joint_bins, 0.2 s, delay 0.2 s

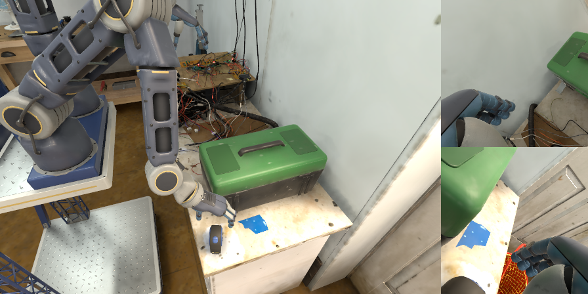R joints 17 49 -28 130 138 44 -148, 563 -387 138, 0 0 -100, 95 -33 0, 72, tips 13 -3 105, 18 82 105, 3 81 105, -10 82 102. L joints -13 -2 9 120 -26 30 41, 607 1 467, 0 0 -100, -100 0 0, 81, tips 13 10 103, 18 -89 104, 3 -89 105, -11 -90 102. Torso joints 569. Camera 480 -718 688, 22 72 -65, 95 -30 -1

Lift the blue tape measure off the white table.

127 143 129 124 138 138 124 227 128 128 128 128 128 128 128 128 128 128 128 128 128 128 128 128 128 128 128 255 128 128 128 128 128 128 128 128 128 128 128 128 128
